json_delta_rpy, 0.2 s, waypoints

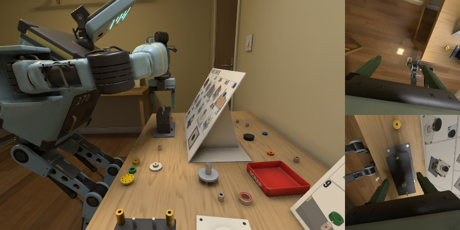R 485 -59 115, 0 0 -100, 100 -1 0, 74. L 448 363 247, 0 0 -100, 0 -100 0, 110. Base. Camera 570 -757 297, -6 95 -30, 100 5 -5

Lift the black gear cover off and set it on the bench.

{"right": {"position": {"x": 0.2, "y": 1.1, "z": -4.8}, "rotation": {"roll": 0.0, "pitch": 0.0, "yaw": -0.1}}, "left": {"position": {"x": -0.1, "y": -0.1, "z": 0.1}}, "base": {"forward": 0.0, "left": -0.1, "turn_left": 0.0}}
